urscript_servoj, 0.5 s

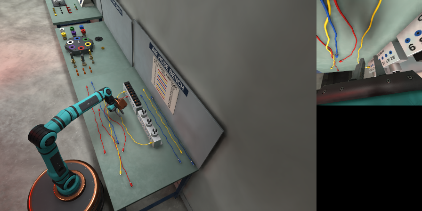R joints -22 0 105 -43 79 102, 663 78 110, 23 -62 -75, 94 34 1, 26. Base. Camera 204 -811 1450, 45 45 -77, 78 -62 9
servoj([-0.3765, 0.0050, 1.8405, -0.7449, 1.3755, 1.7814])
rq_move(194)
set_base([0.000, 0.000, 0.0000])

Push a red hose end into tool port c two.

servoj([-0.2532, 0.0026, 1.8572, -0.6784, 1.5745, 2.0205])
set_base([0.000, 0.000, 0.0001])
